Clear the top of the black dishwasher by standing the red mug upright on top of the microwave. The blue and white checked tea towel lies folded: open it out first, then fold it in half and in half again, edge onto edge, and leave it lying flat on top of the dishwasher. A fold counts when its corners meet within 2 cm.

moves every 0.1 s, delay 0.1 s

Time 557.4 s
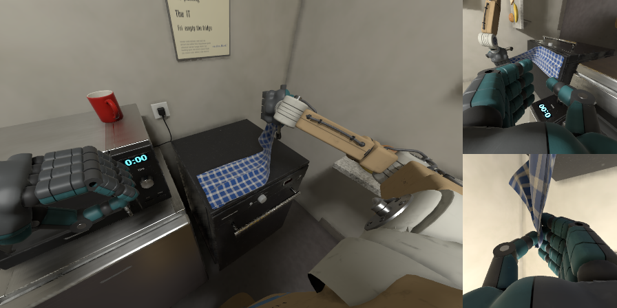C540 R543568419506530595400505505000t500487680i543507684m514507684r486507684l457507684e608573318 L438566300568551552463586465026t500527680i543476683m514476683r486476683l457476683e380598217 E469539

R471502480498486490500
R468506478498485491500
R467510477498484491500
R467514477498484490500
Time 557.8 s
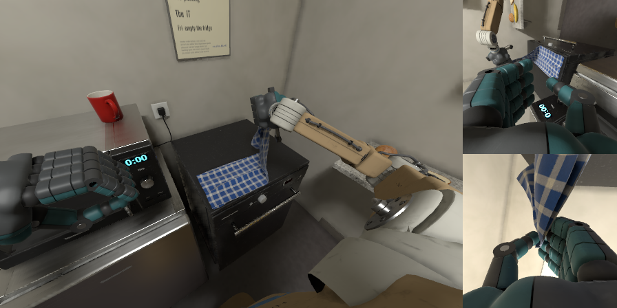C539 R530569412493532595404522485000t500487680i543507684m514507684r486507684l457507684e605578318 L438566300568551552463586465026t500527680i543476683m514476683r486476683l457476683e380598218 E469539

R468515477498484490500
R468515477498483491500
R470516478499483492500
R472518478500483493500
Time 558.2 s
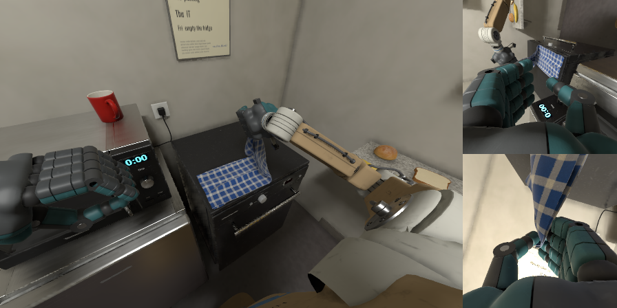C539 R516576402476536590414535463000t500487680i543507684m514507684r486507684l457507684e601587315 L438566300568551552463586465026t500527680i543476683m514476683r486476683l457476683e380598218 E469539

R473521478500483493500
R474523477500482492500
R475524477500482492500
R476523478500483493500
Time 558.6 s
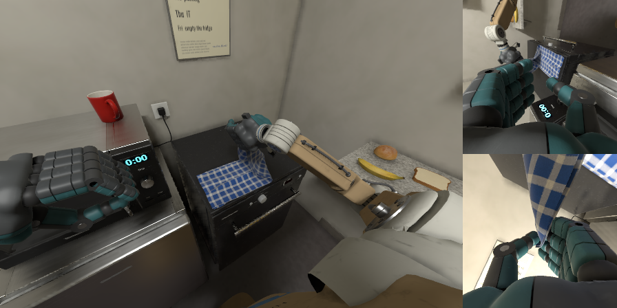C539 R504585393459540582430544444000t500487680i543507684m514507684r486507684l457507684e598596309 L438566300568551552463586465026t500527680i543476683m514476683r486476683l457476683e380598218 E469539

R477522479501483493500
R477521479502483494500
R479520480503483494500
R480520480503482494500
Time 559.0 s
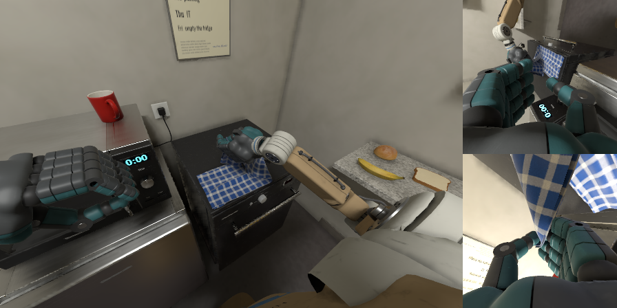C539 R493596384444543571451552430000t500487680i543507684m514507684r486507684l457507684e594605301 L438566300568551552463586465026t500527680i543476683m514476683r486476683l457476683e380598218 E469539

R480520480503482494500
R481520480503482494500
R482519481504483494500
R484517482503485495500
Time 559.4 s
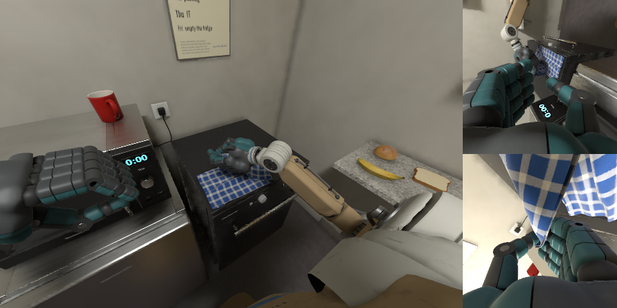C539 R484605376432545557475560424000t500487680i543507684m514507684r486507684l457507684e590612295 L438566300568551552463586465026t500527680i543476683m514476683r486476683l457476683e380598218 E469539

R487514485502488496500
R493507491501493497500
hold
hold
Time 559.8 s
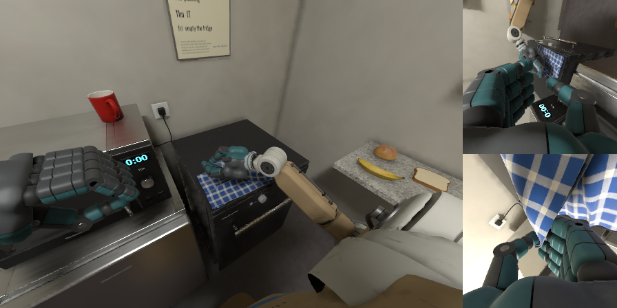C539 R479612370426547547492564424000t500487680i543507684m514507684r486507684l457507684e586616291 L438566300568551552463586465026t500527680i543476683m514476683r486476683l457476683e381598218 E469539

hold
R500499499
R499499498500499500500
R497502493500497498500
